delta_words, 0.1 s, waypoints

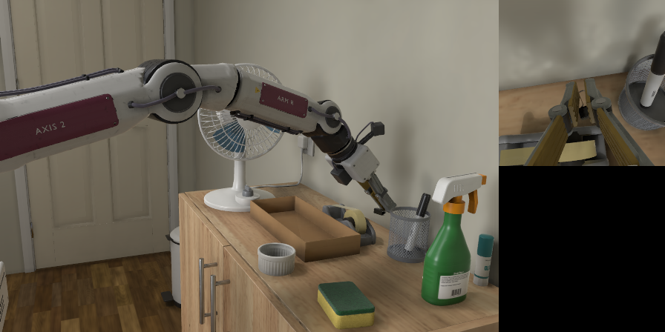R 317 318 1019, 63 73 28, 41 0 -91, 9. Camera 409, 0 22 97, 100 -1 0

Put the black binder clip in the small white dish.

R left 40 up 30 near 30 ccw 1 tipleft 1 close 9
